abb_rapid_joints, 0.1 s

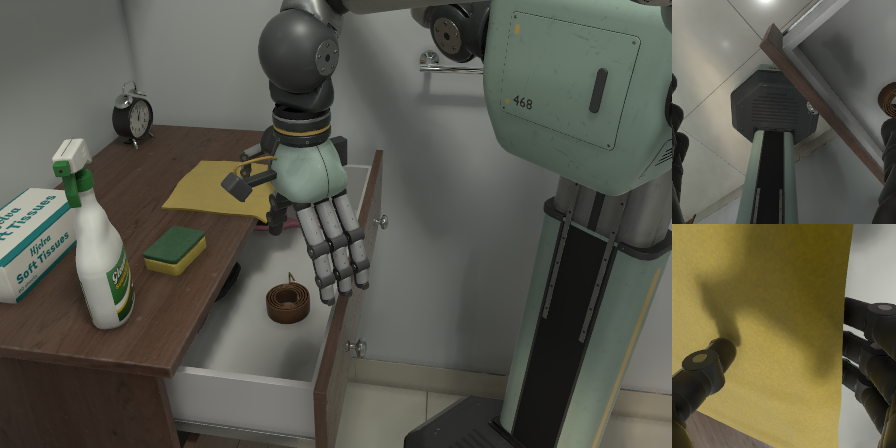R joints -17 118 -13 139 -51 -30 5, 374 -477 186, 32 -32 -89, -62 65 -45, 64, tips 0 -41 145, 23 40 146, 0 40 146, -23 40 146. L joints 124 2 -115 78 -74 38 -106, 559 -13 360, 0 0 -100, 0 -100 0, 126, tips 0 76 145, 23 -74 147, 0 -74 147, -23 -74 147. Torso joints 770. Camera 844 451 739, -49 -69 -53, -82 58 -1
T_ROB_R: MoveAbsJ [-16.6,118.1,-13.3,138.5,-51.0,-30.0,4.9], vmax, fine, tool0;
T_ROB_R: g_MoveTo 63.7;
T_ROB_R: Set_thumb [0.0,-41.3,144.8];
T_ROB_R: Set_index [23.0,39.9,145.9];
T_ROB_R: Set_middle [0.0,40.1,146.4];
T_ROB_R: Set_ring [-23.0,39.9,146.3];
T_ROB_L: MoveAbsJ [123.7,1.5,-115.2,78.2,-73.9,37.7,-105.6], vmax, fine, tool0;
T_ROB_L: g_MoveTo 126.1;
T_ROB_L: Set_thumb [0.0,75.8,144.9];
T_ROB_L: Set_index [23.0,-74.1,146.5];
T_ROB_L: Set_middle [0.0,-74.1,146.5];
T_ROB_L: Set_ring [-23.0,-74.1,146.5];
Set_torso [769.8];

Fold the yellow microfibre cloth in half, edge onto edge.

T_ROB_R: MoveAbsJ [-14.4,118.5,-14.0,137.3,-50.9,-25.1,3.5], vmax, fine, tool0;
T_ROB_R: g_MoveTo 54.7;
T_ROB_R: Set_thumb [0.0,-36.3,144.8];
T_ROB_R: Set_index [23.0,34.9,145.9];
T_ROB_R: Set_middle [0.0,35.1,146.4];
T_ROB_R: Set_ring [-23.0,34.9,146.3];
T_ROB_L: MoveAbsJ [123.7,1.4,-115.3,77.9,-73.9,37.8,-105.7], vmax, fine, tool0;
